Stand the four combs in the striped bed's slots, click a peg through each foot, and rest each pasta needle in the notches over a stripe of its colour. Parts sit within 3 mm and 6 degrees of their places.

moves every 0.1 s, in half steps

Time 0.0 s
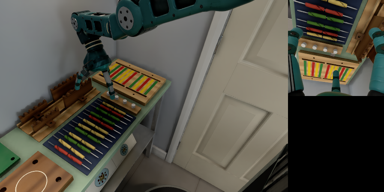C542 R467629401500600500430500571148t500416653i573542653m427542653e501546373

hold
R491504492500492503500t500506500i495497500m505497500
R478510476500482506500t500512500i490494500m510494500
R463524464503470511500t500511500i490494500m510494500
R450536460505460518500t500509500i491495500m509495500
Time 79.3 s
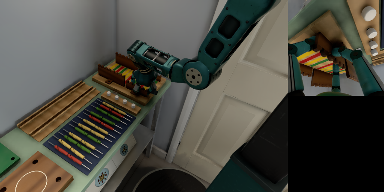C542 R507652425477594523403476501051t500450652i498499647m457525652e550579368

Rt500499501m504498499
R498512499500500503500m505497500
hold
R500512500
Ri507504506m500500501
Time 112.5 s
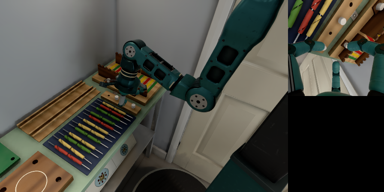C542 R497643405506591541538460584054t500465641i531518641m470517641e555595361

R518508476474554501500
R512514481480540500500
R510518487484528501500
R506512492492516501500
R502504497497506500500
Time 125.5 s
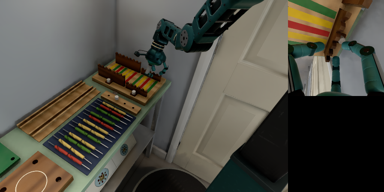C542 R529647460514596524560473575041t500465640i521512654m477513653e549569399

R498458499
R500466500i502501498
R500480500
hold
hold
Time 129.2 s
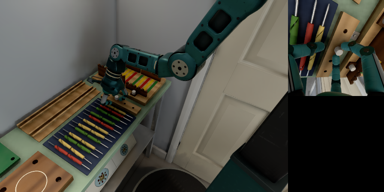C542 R482656413508595529558472577035t500465640i518511653m482510654e539576373

Ri492495500m509495499
Ri491495498m510494497
Ri490494497m511494496
Ri489494496m511494495
hold
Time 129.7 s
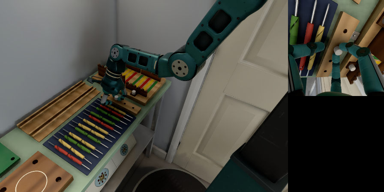C542 R482655413508595529558472577029t500465640i515509654m486508654e539576373

Ri489494496
hold
hold
R500496500
R500490500
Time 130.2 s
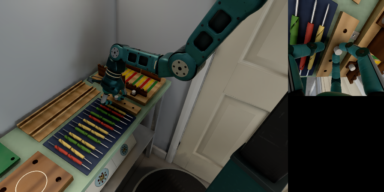C542 R482655413508595529558472577029t500465640i515509655m486508654e539576373

R500482500
R500474500
R502470501
R502470501
R500480500
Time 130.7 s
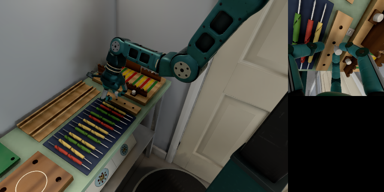C542 R482648413508595529558472577029t500465640i515509655m486508654e541577372

hold
hold
R500500500
R500496503
R502480511
R504462525
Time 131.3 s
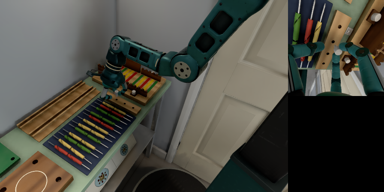C542 R482647414508595529558472577029t500465640i515509655m486508654e541577372

R507448550
R511440576
R515430596
R518424609497500500500
R516424615
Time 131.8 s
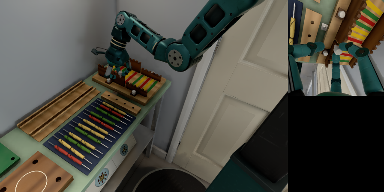C542 R485630433508596528558473577029t500465640i515509655m486508654e537573382

R515428616
R516428615
R519426614
R520428613
R520430610500500500500
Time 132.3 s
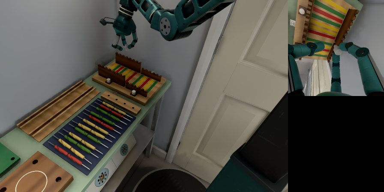C542 R490612462508596527558473577029t500465640i515509655m486508654e531559405

R516436598
R512444584
R507458563
R506470545
R504486521
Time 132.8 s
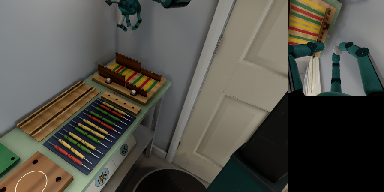C542 R493599482507596527558474577029t500465640i515509655m486508654e529541421

R501494508
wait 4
R498500499
hold
R498500499
hold
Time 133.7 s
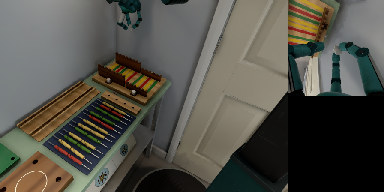C542 R493599483507596528558473577029t500465640i515509655m486508654e528540422

hold
R500504500
R500512500e500512500
R500524500e500526500
R500536500e500540500
R500546500e500544500
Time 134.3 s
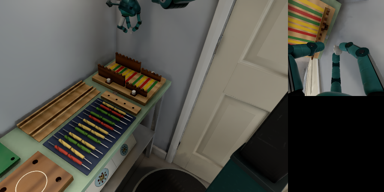C542 R493602483507596528558473577029t500465640i515509655m486508654e528544422

R500556500e500546500
R500554500e500544500
R500548500e500544500
R500542500e500544500
R500544500e500544500
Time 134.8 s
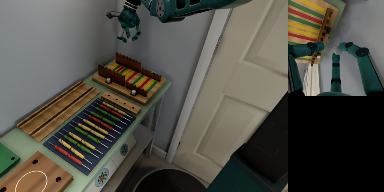C542 R493616483507596527558473577029t500465640i515509655m486508654e528556422

R500544500e500544500
R500542500e500544500
R500540500e500544500
R500544500e500544500
R500544500e500544500
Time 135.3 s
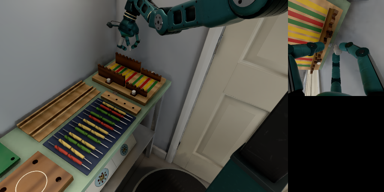C542 R493628483507596527558473577029t500465640i515509655m486508654e528567422

R500542500e500544500
R500542500e500544500
R500544500e500544500
R500542500e500544500
R500532500e500544500
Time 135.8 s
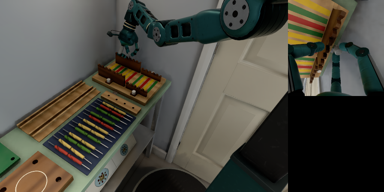C542 R493639483507596527558473577029t500465640i515509655m486508654e528578422

R500520500e500532500
hold
hold
hold
hold
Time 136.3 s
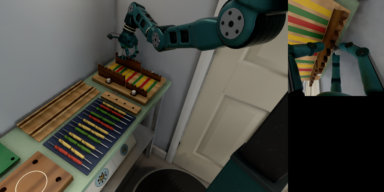C542 R493641483507596528558473577029t500465640i515509655m486508654e528582422

R502516497
R504530495
R504534495
R501526498
R500516500
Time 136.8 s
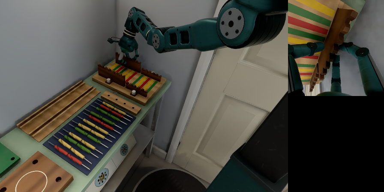C542 R493647482507596527558473577029t500465640i515509655m486508654e529584421

hold
hold
hold
R500502500
R500504500
R500506500
